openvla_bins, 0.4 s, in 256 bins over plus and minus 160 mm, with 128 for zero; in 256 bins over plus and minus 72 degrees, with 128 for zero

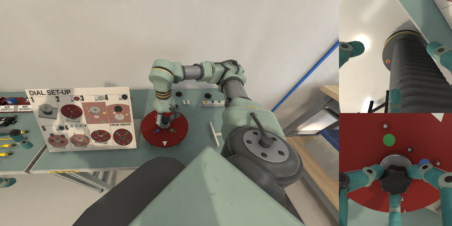R -24 33 546, 0 68 73, -99 7 -7, 39, tips 0 -27 146, 22 14 146, -25 13 146. L -417 132 284, 0 68 73, 16 -72 67, 94, tips 0 55 147, 48 -27 147, -48 -27 146. Base. Camera 539, 0 -68 -73

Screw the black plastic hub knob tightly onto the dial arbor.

128 127 128 128 69 64 84 128 122 129 134 131 129 122 132 129 128 128 128 128 128 128 169 128 128 128 128 128 128 128 128 128 128 128 128
